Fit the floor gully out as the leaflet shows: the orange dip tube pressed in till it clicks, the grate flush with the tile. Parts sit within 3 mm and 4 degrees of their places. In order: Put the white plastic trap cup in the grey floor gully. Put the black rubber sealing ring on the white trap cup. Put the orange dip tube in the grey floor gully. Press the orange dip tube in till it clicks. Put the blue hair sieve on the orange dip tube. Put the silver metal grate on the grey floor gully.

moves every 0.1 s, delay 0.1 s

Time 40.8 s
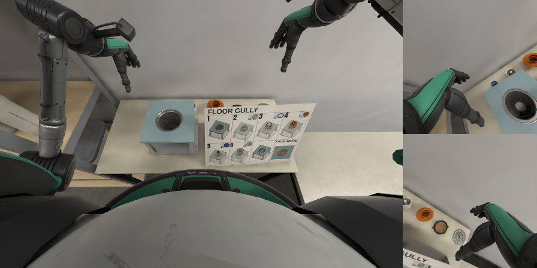C562 R556562349499600499498501600096t515488623i521606624m504606625r487607622l472604602e615542268 L439574340500600500501500400096t515512623i521394624m504394625r487393622l472396602e403581261 E500562

B515493500
B511496500
B506498500
hold
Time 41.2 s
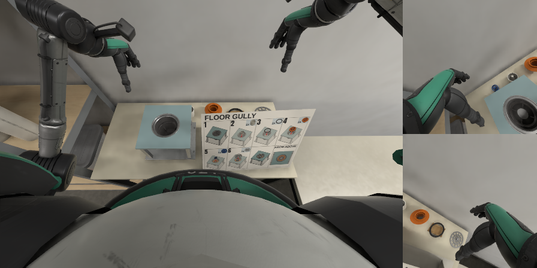C562 R556562349499600499498501600096t515488623i521606624m504606625r487607622l472604602e615542269 L439574340500600500501500400096t515512623i521394624m504394625r487393622l472396602e403581262 E500562

hold
hold
hold
hold
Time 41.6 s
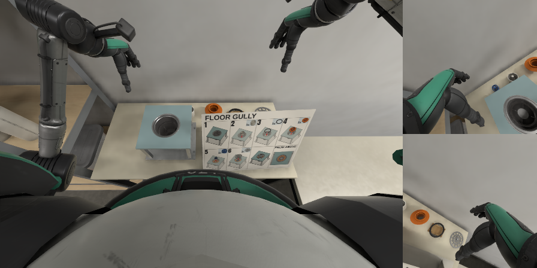C562 R556562349499600500498500600096t515488623i521606624m504606625r487607622l472604602e616542270 L439574340500600500501500400096t515512623i521394624m504394625r487393622l472396602e404581264 E500562

hold
hold
hold
R500500499 L500500499
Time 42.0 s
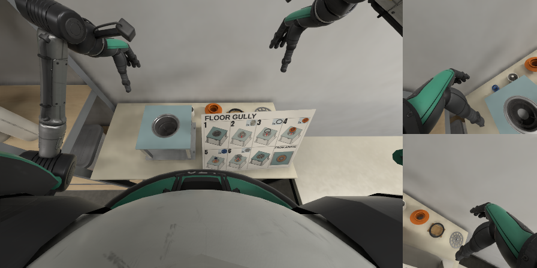C562 R556562349499600499498501600096t515488623i521606624m504606625r487607622l472604602e616542269 L439574340500600500501500400096t515512623i521394624m504394625r487393622l472396602e404581263 E500562

R500505500e500504500 L500504500e500505500
R500513500e501511500 L500513500e499512500
R500522500e501519500 L500522500e498521500
R500527501e502523500 L500528500e498525500
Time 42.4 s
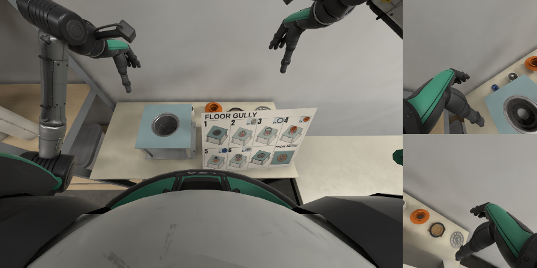C562 R556563349499600499498501600096t515488623i521606624m504606625r487607622l472604602e616541269 L439575340500600500501500400096t515512623i521394624m504394625r487393622l472396602e404580263 E500562

R500528501e502524500 L500528501e498526500
R500525500e501524501 L500525500e499525501
R500522499e501523502 L500521500e499523503
R500520499e501522502 L500520500e499523504
